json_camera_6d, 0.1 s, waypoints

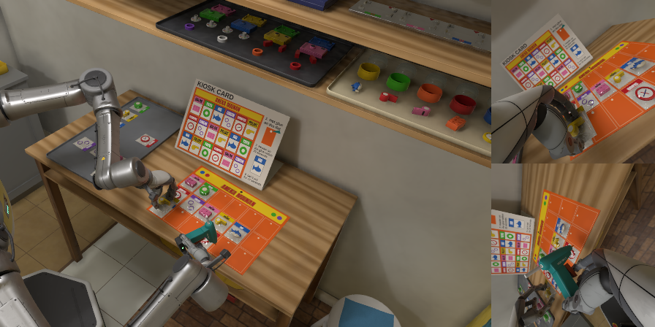R -168 226 1117, -60 -58 55, 29 47 83, 42, tips 14 26 137, 28 104 137, 5 64 129, -14 65 127. L -275 124 1280, -10 73 68, -56 52 -64, 42, tips 14 -22 134, 26 -80 135, 6 -80 135, -11 -46 60. Base. Camera 1063, 9 -73 -68
{"right": {"position": [-0.168, 0.226, 1.117], "rotation": [0.742, -0.661, 0.117, 0.293, 0.475, 0.830], "gripper": 0.042, "thumb": [0.014, 0.026, 0.137], "index": [0.028, 0.104, 0.137], "middle": [0.005, 0.064, 0.129], "ring": [-0.014, 0.065, 0.127]}, "left": {"position": [-0.275, 0.124, 1.280], "rotation": [0.819, 0.450, -0.356, -0.565, 0.520, -0.641], "gripper": 0.042, "thumb": [0.014, -0.022, 0.134], "index": [0.026, -0.080, 0.135], "middle": [0.006, -0.080, 0.135], "ring": [-0.011, -0.046, 0.060]}, "base": [0.000, 0.000, 0.000]}

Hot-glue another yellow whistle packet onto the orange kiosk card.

{"right": {"position": [-0.168, 0.225, 1.117], "rotation": [0.742, -0.660, 0.113, 0.291, 0.470, 0.833], "gripper": 0.027, "thumb": [0.023, 0.069, 0.121], "index": [0.028, 0.109, 0.135], "middle": [0.005, 0.048, 0.120], "ring": [-0.012, 0.048, 0.119]}, "left": {"position": [-0.237, 0.148, 1.288], "rotation": [0.778, 0.476, -0.411, -0.622, 0.488, -0.612], "gripper": 0.027, "thumb": [0.013, -0.035, 0.131], "index": [0.024, -0.073, 0.134], "middle": [0.007, -0.073, 0.133], "ring": [-0.011, -0.045, 0.061]}, "base": [0.000, 0.001, 0.000]}
